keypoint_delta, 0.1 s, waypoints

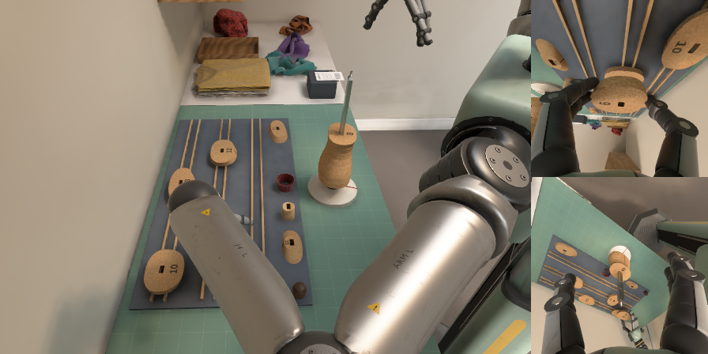R 309 320 884, 1 100 -1, 65 -1 -76, 126, tips 0 -76 145, 23 74 147, 0 74 147, -23 103 129. L -114 627 512, 0 83 55, -100 1 -2, 76, tips 0 47 145, 23 -37 146, 0 -47 147, -23 -79 145. Base. Camera 1575, 0 67 74, 100 0 0

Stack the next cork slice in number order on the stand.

R500500500500500500498500499t500500500i500499500m500500500r500499500 L513460531515500498487500498t500483498i500508498m500519498r500500500 B500500500
